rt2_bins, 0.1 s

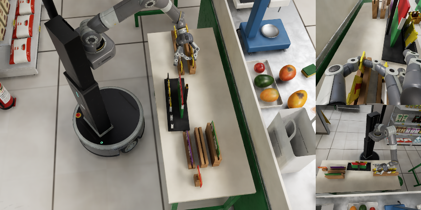R 523 -379 130, -27 -75 -60, -89 43 -14, 0, tips 0 -27 175, 30 103 172, 0 -6 164, -30 103 172. Base. Camera -464 -1206 1798, 31 37 -87, 75 -66 -1

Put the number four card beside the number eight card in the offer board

0 127 128 136 128 128 128 255 128 128 128 128 128 128 128 128 128 128 128 128 128 128 128
